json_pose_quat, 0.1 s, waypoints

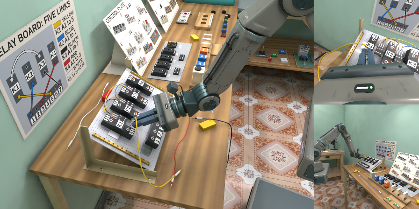R 642 327 136, 77 55 -34, 63 -74 24, 5. Base. Camera 298 831 708, 36 -68 -64, -88 -47 -1
{"arm": {"position": [0.642, 0.327, 0.136], "rotation": [0.105, -0.741, -0.346, -0.565], "gripper": 0.005}, "base": [0.000, 0.000, 0.000]}

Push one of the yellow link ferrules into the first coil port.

{"arm": {"position": [0.642, 0.328, 0.136], "gripper": 0.000}}
